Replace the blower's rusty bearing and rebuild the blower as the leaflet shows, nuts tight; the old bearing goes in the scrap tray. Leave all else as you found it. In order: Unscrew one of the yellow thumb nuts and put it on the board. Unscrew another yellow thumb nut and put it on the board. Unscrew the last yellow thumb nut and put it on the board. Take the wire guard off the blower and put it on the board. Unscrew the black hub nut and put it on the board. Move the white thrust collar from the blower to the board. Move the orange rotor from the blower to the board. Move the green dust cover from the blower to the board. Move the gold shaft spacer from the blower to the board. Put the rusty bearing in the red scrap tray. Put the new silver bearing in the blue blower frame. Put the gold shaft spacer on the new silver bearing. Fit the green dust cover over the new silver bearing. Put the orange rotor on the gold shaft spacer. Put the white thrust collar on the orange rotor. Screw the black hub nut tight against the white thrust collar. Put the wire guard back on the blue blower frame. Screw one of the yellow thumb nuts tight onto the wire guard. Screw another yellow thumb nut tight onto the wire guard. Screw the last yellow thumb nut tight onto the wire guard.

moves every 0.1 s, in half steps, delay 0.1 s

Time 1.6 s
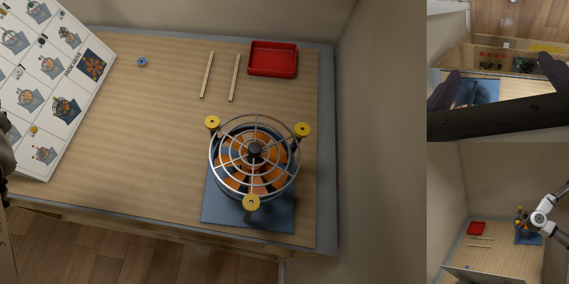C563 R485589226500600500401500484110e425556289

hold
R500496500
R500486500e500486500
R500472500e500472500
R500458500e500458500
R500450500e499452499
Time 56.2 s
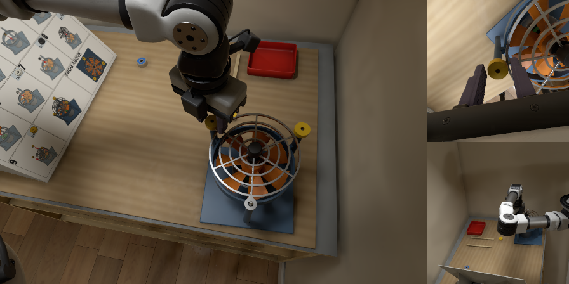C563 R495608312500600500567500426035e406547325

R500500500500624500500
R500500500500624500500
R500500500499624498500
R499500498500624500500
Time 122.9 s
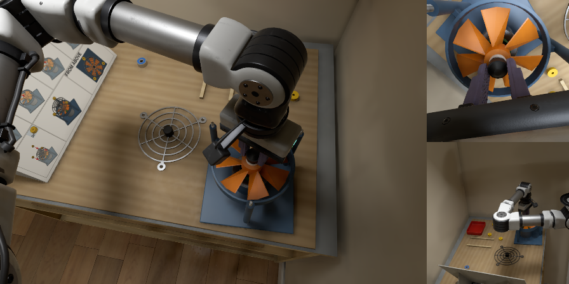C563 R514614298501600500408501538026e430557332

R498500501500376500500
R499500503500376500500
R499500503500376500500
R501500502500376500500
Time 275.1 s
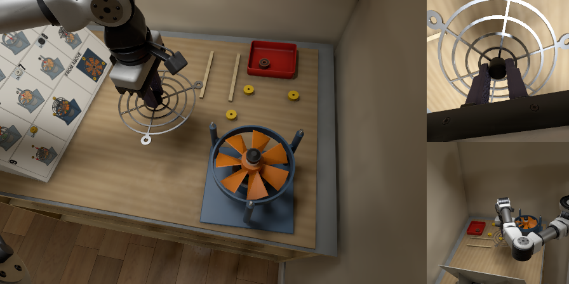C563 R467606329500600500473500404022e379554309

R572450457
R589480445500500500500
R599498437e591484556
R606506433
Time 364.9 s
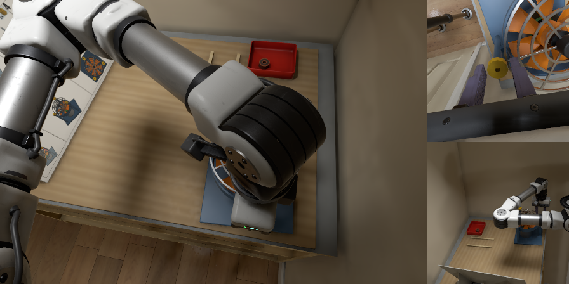C563 R511608274500600500517500598035e443561332

R500498500500380500500
R500500500500374500500
R500500500500374500500
R500500500500374500500e497474497
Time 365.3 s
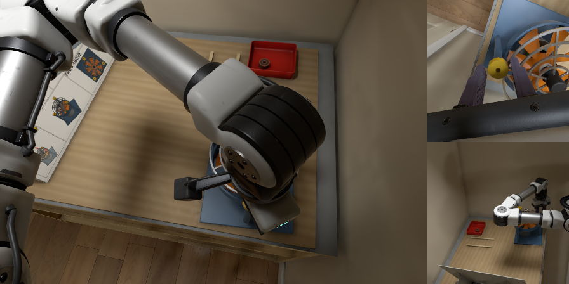C563 R511608274500600500439500579035e442555332

R500500500500374500500
R500500500499372498500
R500500500499372498500
R500500500500374500500
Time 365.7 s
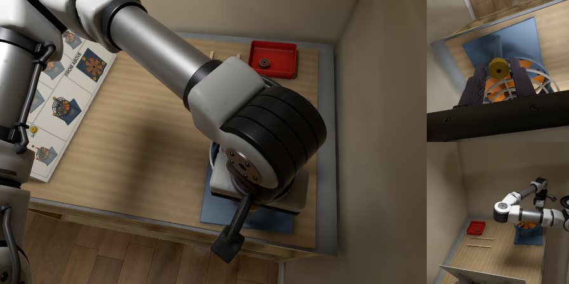C563 R511608274501600500400501492035e441548331

R500500500500374500500e498470494
R500500500500374500500
R500500500499374498500
R500500500499374498500
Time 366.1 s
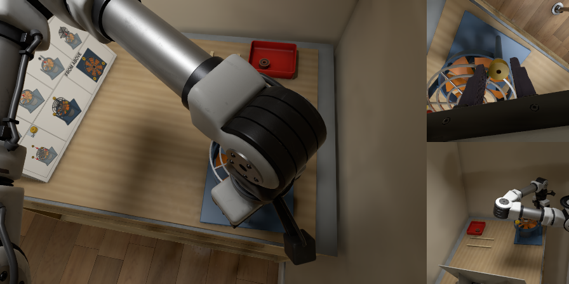C563 R511608274500600501434501425035e440542330

R500500500500372500500
R500500500500372500500
R500498500500374500500e500498500
R500498500500374500500
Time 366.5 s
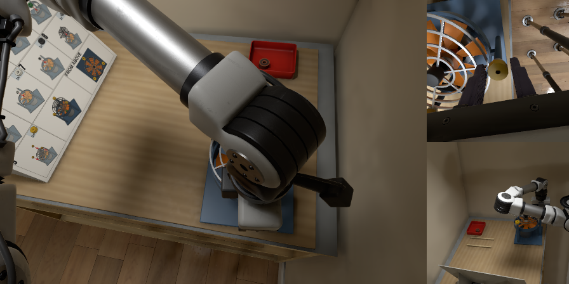C563 R511608274500600501518501402035e439535328

R500500500499374498500e500504500
R500500500500374500500e498502501
R499500498500374500500e500500500
R500500500500372500500e503504501
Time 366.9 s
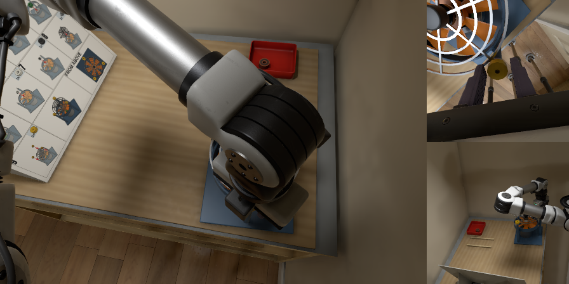C563 R511607274500600500587500451035e439536328

R500500500500374500500e498500501
R500502500500382500465
R500500500500422500500
R500500500
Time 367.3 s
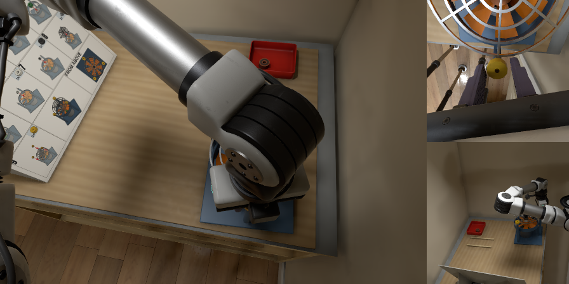C563 R511608274500600500595500532035e439533327

R500500500500494500500
hold
hold
hold
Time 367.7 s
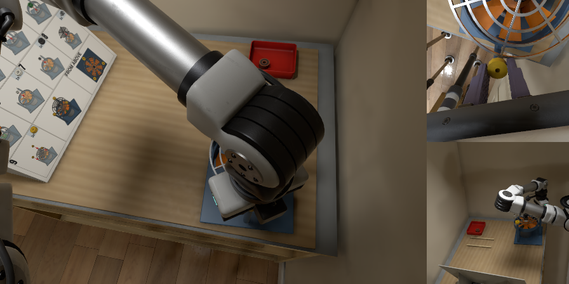C563 R511608274500600500592501538026e439533327

hold
R501500502500550500500
R503500501500600500500e504538513
R503500501500626500500
R503500501500628500500
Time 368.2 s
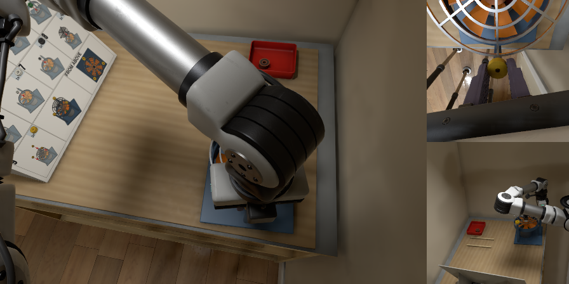C563 R511608274499600500599501485026e440538329

R503500501500628500500
R503500501500628500500e504544511
R503500501500628500500
R503500501500628500500
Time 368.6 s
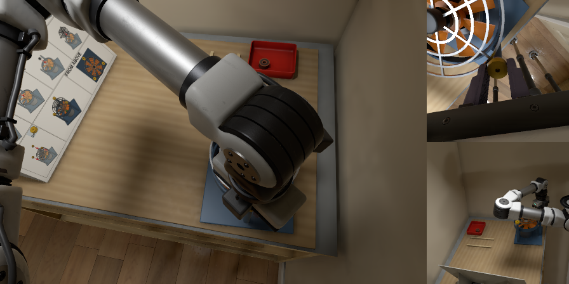C563 R510608274499600500552501414026e440546331

R504500501500628500500
R504500501500628500500
R504500501500628500500e506538506
R504500501500628500500
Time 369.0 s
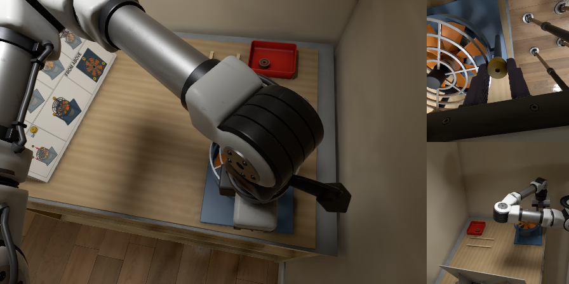C563 R510608275500600501467501406026e441553332

R504500499500628500500
R504498499500630500500
R504498499500630500500
R504498499498628501500e509532501
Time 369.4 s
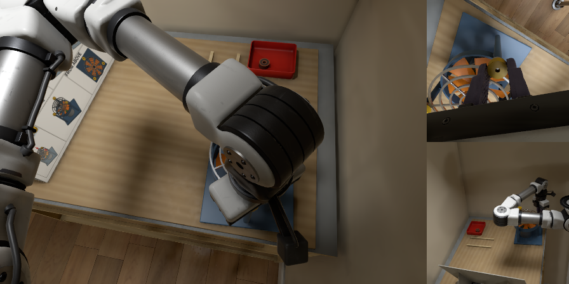C563 R511608275500600501406500466026e442558332

R504498499498628501500
R504498499498628501500e500492500
R503498497500628500500
R501498497500628500500
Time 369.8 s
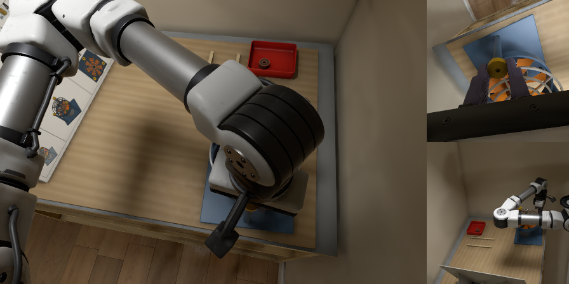C563 R511608275500600500414500551026e442560332

R501498497500630500500
R501498497500630500500e500492500
R501498497500628500500e499480498
R500498500500618500514
